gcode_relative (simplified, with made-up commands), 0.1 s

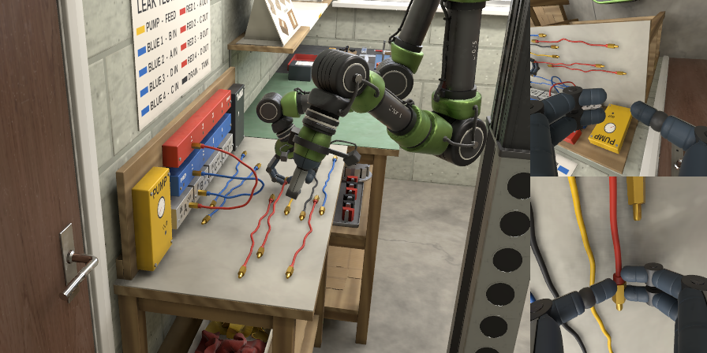R 453 -210 880, 9 0 -100, 100 1 9, 4, tips 0 -10 126, 12 11 130, -12 12 130. L 330 379 1143, 23 -38 -90, 17 92 -35, 24, tips 0 21 129, 12 -20 130, -12 -20 130. Base. Camera 184 1411 1614, 18 -90 -40, -98 -21 2

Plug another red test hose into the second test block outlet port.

T1 G91 G1 X-0.3 Y0.4 Z1.7 A0.0 B-0.4 C0.0 S0.0
T2 G91 G1 X-0.5 Y-0.1 Z0.2 A0.0 B0.0 C0.0 S24.1
